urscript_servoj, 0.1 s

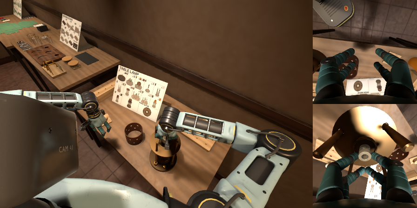R joints 83 59 -95 127 -116 78 163, 435 -186 240, 29 -1 -96, 3 100 0, 23, tips 19 -19 130, 19 20 131, -19 8 127, -19 -7 127. L joints 100 35 -121 98 -86 65 117, 479 157 194, 1 2 -100, 54 84 2, 45, tips 19 31 131, 19 -30 131, -19 -31 131, -19 31 131. Torso joints 788. Base. Camera 55 -135 857, 69 0 -72, 2 -100 2
servoj([1.4428, 1.0288, -1.6602, 2.2233, -2.0316, 1.3608, 2.8515]) # right
rq_move(203) # right
set_thumb([0.019, -0.019, 0.130]) # right
set_index([0.019, 0.020, 0.131]) # right
set_middle([-0.019, 0.008, 0.127]) # right
set_ring([-0.019, -0.007, 0.127]) # right
servoj([1.7484, 0.6181, -2.1047, 1.7088, -1.5015, 1.1354, 2.0427]) # left
rq_move(151) # left
set_thumb([0.019, 0.031, 0.131]) # left
set_index([0.019, -0.030, 0.131]) # left
set_middle([-0.019, -0.031, 0.131]) # left
set_ring([-0.019, 0.031, 0.131]) # left
set_torso([0.788])
set_base([0.000, 0.000, 0.0000])

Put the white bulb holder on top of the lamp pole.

servoj([1.4669, 1.0593, -1.6402, 2.2354, -1.9759, 1.3392, 2.6850]) # right
rq_move(200) # right
set_thumb([0.019, -0.021, 0.130]) # right
set_index([0.019, 0.019, 0.131]) # right
set_middle([-0.019, 0.009, 0.127]) # right
set_ring([-0.019, -0.008, 0.126]) # right
servoj([1.7490, 0.6181, -2.1049, 1.7102, -1.5022, 1.1355, 2.0442]) # left
set_thumb([0.019, 0.030, 0.131]) # left
set_middle([-0.019, -0.030, 0.131]) # left
set_base([0.000, 0.000, -0.0001])
